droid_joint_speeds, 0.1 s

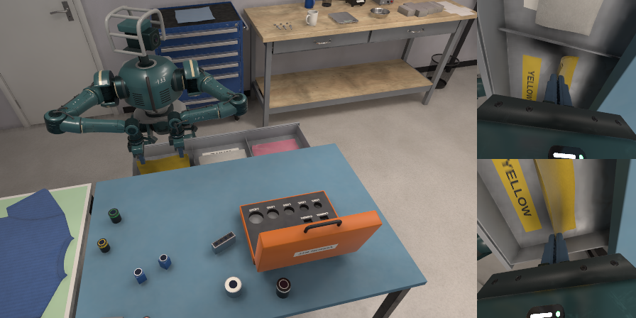R joints 97 34 -106 125 -94 77 2, 338 -93 791, 2 0 -100, 100 -1 2, 2. L joints 86 36 -94 125 82 -86 -1, 338 96 794, 2 0 -100, 100 -1 2, 2. Torso joints 267. Base. Camera 1543 155 1857, -71 14 -69, 21 98 -3

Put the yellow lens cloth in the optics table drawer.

[-0.07, 0.00, -0.09, 0.21, -0.25, -0.04, 0.25, 1.00, -0.08, -0.02, -0.08, 0.20, -0.22, 0.02, 0.24, 1.00, 0.000, 0.000, 0.000, 0.00]
